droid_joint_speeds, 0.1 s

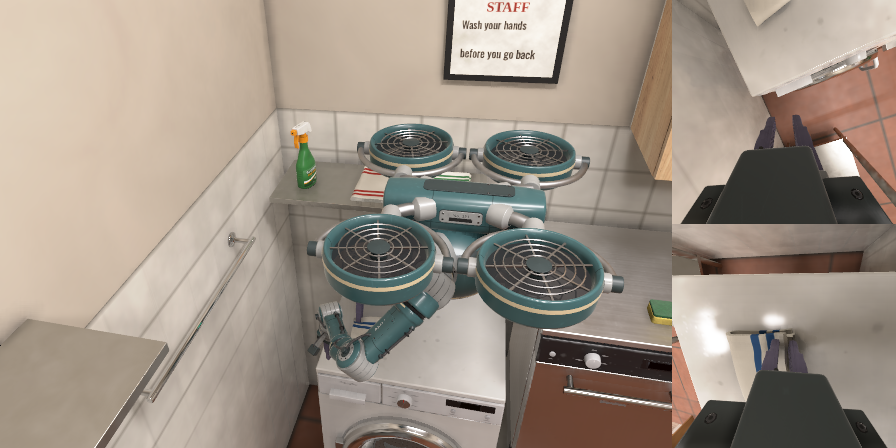R joints 12 -7 28 68 1 -80 -22, 287 -204 874, 2 23 -97, -7 -97 -23, 13. L joints 44 35 -77 100 53 -71 -46, 298 93 986, 6 -18 -98, -95 30 -11, 24. Torso joints 785. Camera -40 1141 2225, 23 -79 -56, -97 -25 -5

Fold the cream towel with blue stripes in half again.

[0.02, 0.07, 0.08, -0.07, 0.15, -0.03, -0.12, 0.87, 0.00, 0.00, 0.00, 0.00, 0.00, 0.00, 0.00, 0.70, 0.000]
